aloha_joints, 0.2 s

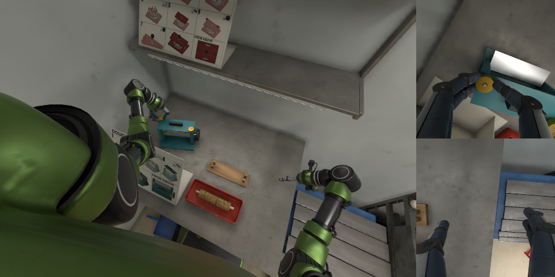R joints 12 6 97 41 -106 74, 518 -239 1003, 17 0 -98, 17 -98 3, 126, tips 0 -75 146, 12 74 147, -12 74 147. L joints 43 35 57 40 -97 84, 558 564 1023, 1 0 -100, 56 -83 0, 21, tips 0 20 145, 12 -17 146, -12 -20 147. Torso joints 816. Base. Head 26 57. Camera 98 32 1808, 48 23 -84, 44 -90 0
[0.745, 0.612, 0.996, 0.698, -1.688, 1.474, 0.17, 0.000, 0.020, 0.145, 0.012, -0.017, 0.146, -0.012, -0.020, 0.147, 0.214, 0.100, 1.690, 0.707, -1.849, 1.299, 1.00, 0.000, -0.075, 0.146, 0.012, 0.074, 0.147, -0.012, 0.074, 0.147, 0.816, 0.000, 0.000, 0.000, 0.451, 0.999]

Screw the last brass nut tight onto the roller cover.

[0.739, 0.672, 0.890, 0.667, -1.789, 1.291, 0.05, 0.000, 0.003, 0.138, 0.012, -0.004, 0.142, -0.012, -0.007, 0.142, 0.214, 0.099, 1.691, 0.707, -1.849, 1.300, 1.00, 0.000, -0.075, 0.146, 0.012, 0.074, 0.147, -0.012, 0.074, 0.147, 0.816, 0.000, 0.000, 0.000, 0.448, 0.999]
